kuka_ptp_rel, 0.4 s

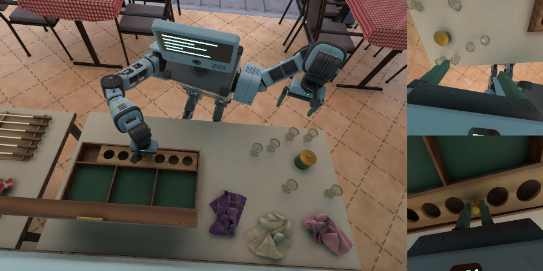R joints 137 19 -90 77 -81 96 -139, 595 -93 79, 0 -1 -100, 29 -96 1, 21. L joints 52 137 14 89 141 -115 10, 318 443 384, 0 0 -100, 0 -100 0, 110. Torso joints 254. Base. Camera 926 247 1022, -49 -12 -86, -34 94 6

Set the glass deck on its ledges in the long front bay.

R: PTP_REL {A1 -1.14, A2 0.37, A3 -0.26, A4 0.44, A5 -0.60, A6 -1.17, A7 0.01}
R: GRIP(0.0)
L: PTP_REL {A1 -0.20, A2 0.04, A3 0.04, A4 -0.10, A5 -0.01, A6 0.06, A7 -0.04}
